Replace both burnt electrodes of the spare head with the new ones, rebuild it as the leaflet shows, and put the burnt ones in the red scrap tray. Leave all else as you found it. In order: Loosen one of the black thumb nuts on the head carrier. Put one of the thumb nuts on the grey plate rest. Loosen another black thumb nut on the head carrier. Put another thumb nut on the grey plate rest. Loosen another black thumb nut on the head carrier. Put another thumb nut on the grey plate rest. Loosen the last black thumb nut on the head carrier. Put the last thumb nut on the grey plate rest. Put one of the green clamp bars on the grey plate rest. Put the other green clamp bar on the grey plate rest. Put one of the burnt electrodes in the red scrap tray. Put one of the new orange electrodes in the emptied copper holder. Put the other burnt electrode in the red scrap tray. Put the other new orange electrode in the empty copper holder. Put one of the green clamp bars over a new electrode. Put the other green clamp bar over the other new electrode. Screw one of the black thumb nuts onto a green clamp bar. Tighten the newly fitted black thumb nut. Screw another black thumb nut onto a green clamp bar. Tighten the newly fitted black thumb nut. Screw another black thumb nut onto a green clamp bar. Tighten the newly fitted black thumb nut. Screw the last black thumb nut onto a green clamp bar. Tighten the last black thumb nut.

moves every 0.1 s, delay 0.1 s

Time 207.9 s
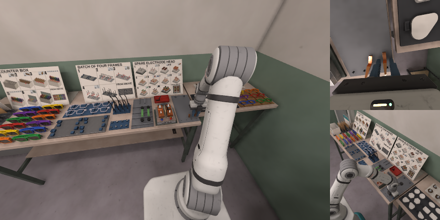C545 R559653388500600499600500507024e544532321

hold
hold
hold
hold
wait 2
R500490500
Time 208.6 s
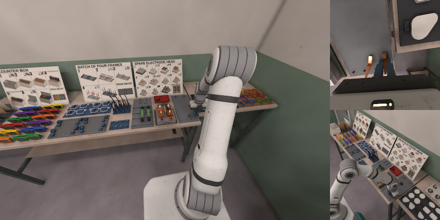C545 R559653388500600499600500507009e544532321

R499479500500499500500
R498467500500490500500
R495460500500480500500
R488454500500472500500
R480454500500466500500
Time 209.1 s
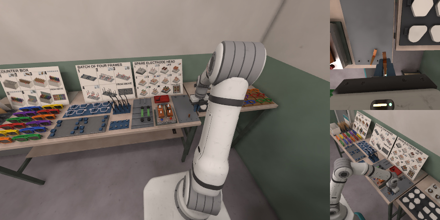C545 R557638388500600499596500527009e542528314

R467463501500464500500
R457476502500465500500
R449488503499468500500
R446496502499470501500
R445500502500471501500
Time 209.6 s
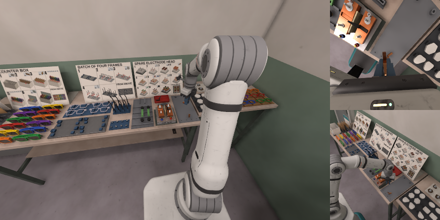C545 R536624389501600499562500578009e535524306

R446500501500472501500
R445501501500472501500
R446504501500471501500
R451509502500471501500
R460513502500473501500
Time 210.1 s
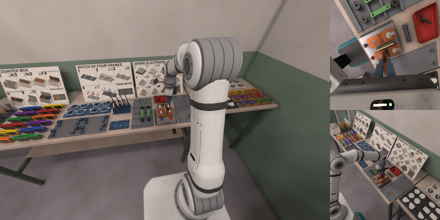C545 R508625390501600500513500599009e525525308

R475515502500480500500
R488513501500487500500
R497508500500494501500
hold
hold
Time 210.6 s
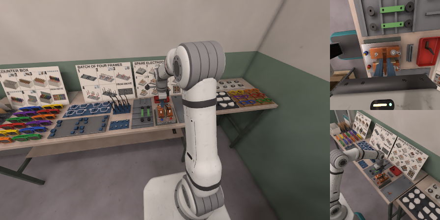C545 R498631391500600499486501599009e520527313

hold
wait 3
R499505500
R499511500
R500517500
R501518500
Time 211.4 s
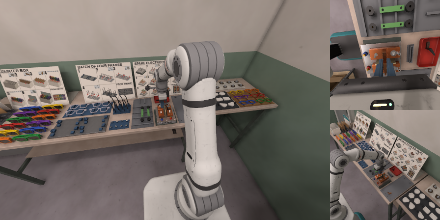C545 R498632391500600500486500599009e520528314

R500515500
R499510500
R500505499
hold
hold
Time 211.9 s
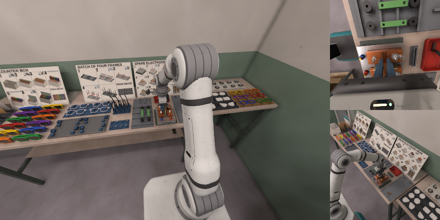C545 R498640391500600500486501599009e519530317

hold
hold
R500501500500500500510
hold
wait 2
R500499500
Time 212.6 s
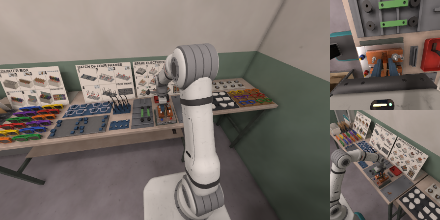C545 R498640391500600500486500599019e519530317

hold
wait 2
R500492500
R500483500
R500473499
R501469500
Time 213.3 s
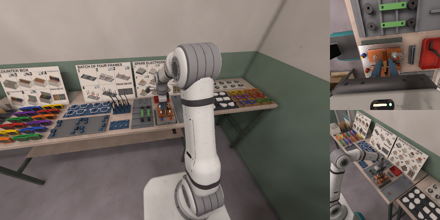C545 R498636391500600500486500599019e519529315

R509474501
R518484503
R522497503
R521509503
R514521502
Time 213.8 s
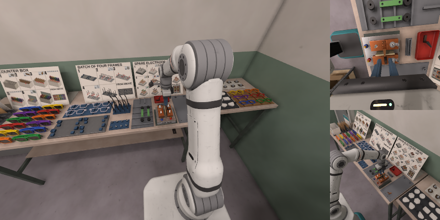C545 R505627392500600500486500599019e523526311

R505528501
R501527500
R500521500
R500512499
hold
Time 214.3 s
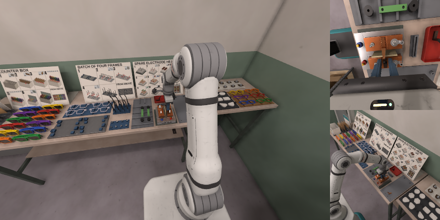C545 R508640392500600499486501599019e523529316

R500500500
R500499500500500500487
hold
R500500500
hold
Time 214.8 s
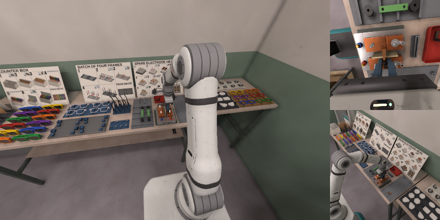C545 R508640392500600499486501599010e523529317

hold
hold
hold
R500500500500500500504
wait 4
R500497500
R500492500
R500485500
R500479502
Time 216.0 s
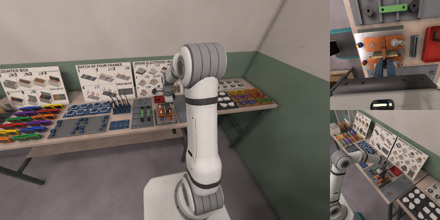C545 R508638392500600499486501599009e523529316

R499476510
R498476521
R496483538
R494491552
R492498560
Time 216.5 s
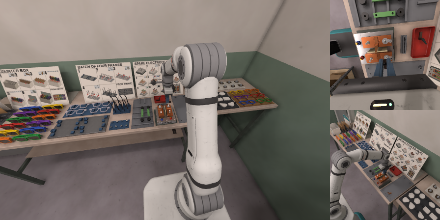C545 R507627402500600499486501599009e523530319

R492501560
R493506559
R495513555
R496525544
R497533529
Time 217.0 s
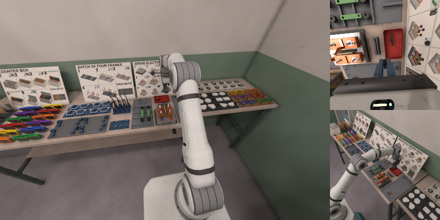C545 R504629432500600499486501599009e519551344

R498531515
R499522506
R500510501
R500503500
hold
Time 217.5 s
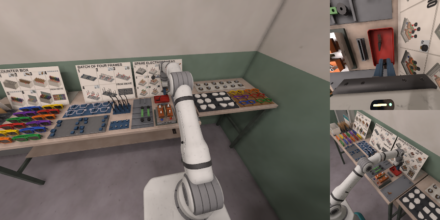C545 R503642441500600499486501599009e518563352

hold
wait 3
R499505499
R498511499
R498518499
R499522499
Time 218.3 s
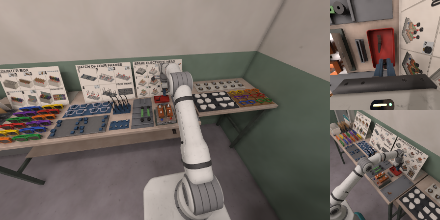C545 R502645441500600499486501599009e518563352

R499520499
R499515499
R500507499
R500502500
hold
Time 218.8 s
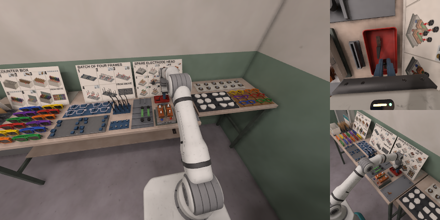C545 R502653440500600499486501599009e517566354

hold
R500501500500500500515
R500501500500500500513
hold
hold
hold
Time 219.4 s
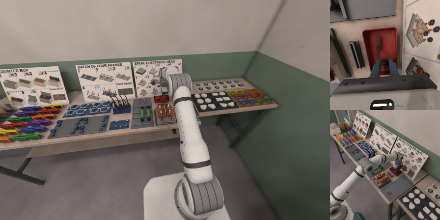C545 R502653440500600499486501599022e517566354

hold
R500491500
R500481500
R501472500
R502469498500499500505
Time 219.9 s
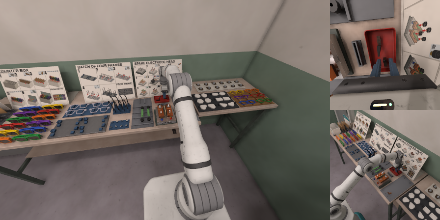C545 R502648441500600499486501599022e517565353

R507476492500493500500
R514485484500486500500
R525493471500479500500
R534496461500474500497
R538497455500471500500
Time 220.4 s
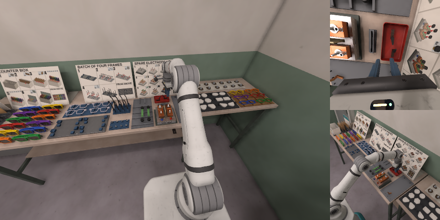C545 R508639434500600500467500595027e521553346

R539499454500471500500
R539500454500471500500
R540499454499471500500
R540499454499470499500
R539499455500471499500
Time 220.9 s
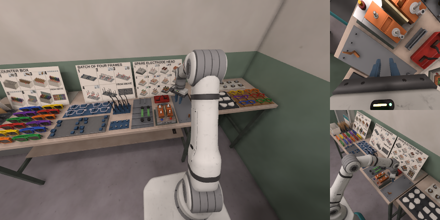C545 R531639407500600500420500560024e531535328

R537500457500472500500
R534501461499475500500
R525502472499481499500
R515502483499487499500
R507501492
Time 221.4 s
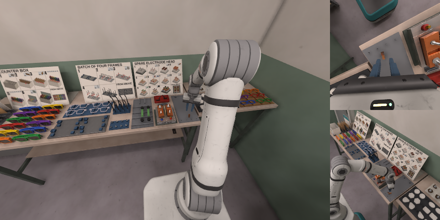C545 R547639388500600501402500520024e537526313

hold
R500499500500500500500
hold
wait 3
R500506500
R500513500500499500500
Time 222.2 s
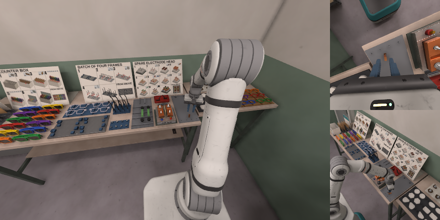C545 R548639387500600500401500517024e538526311

R500521500
R500526500
R500525499
R500520500
R500511500
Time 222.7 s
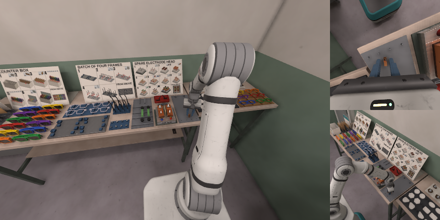C545 R548650387500600500401500516024e539529317

hold
hold
R500499500500500500482
hold
hold
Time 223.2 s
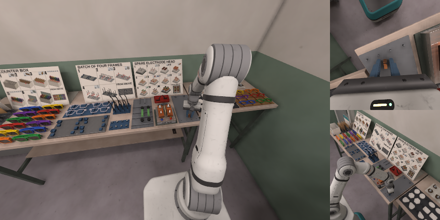C545 R548653387500600500401500516024e539530319

hold
hold
hold
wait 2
R500490500
R499480500500502500500
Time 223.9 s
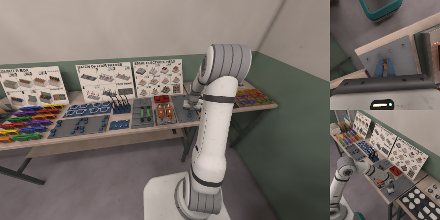C545 R548653387500600500401500516009e539530319

R498470500500510500500
R495464501500520500500
R486458502500530500500
R476457503500536500500
R464467506500538500500
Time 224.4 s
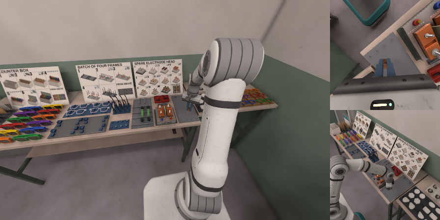C545 R545637387500600500409500542009e537525310

R454481507500537500500
R448493508500535500500
R447499508500532500500
R451503507500530501500
R457505505500527501500
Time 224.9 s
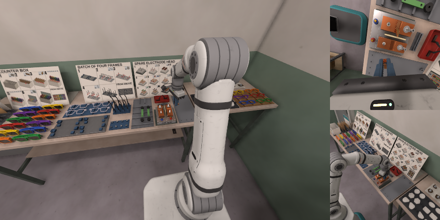C545 R521627391501600500454501589009e529525309

R471508503500521500500
R485508502500514500500
R495506501500507501500
hold
hold
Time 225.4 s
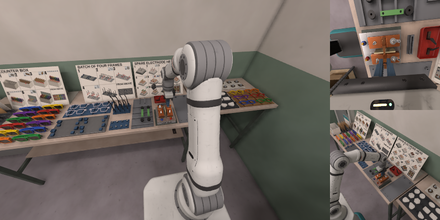C545 R508631392500600499486501599009e524527313

hold
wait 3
R500505500
R501512500
R501517500
R501518501
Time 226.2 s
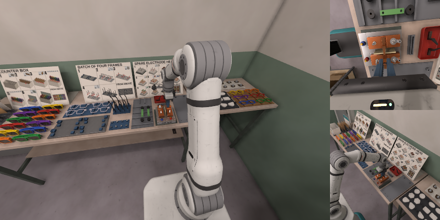C545 R508632392500600500486500599009e524527314

R500515500
R500511500
R500505499
R500502500
hold
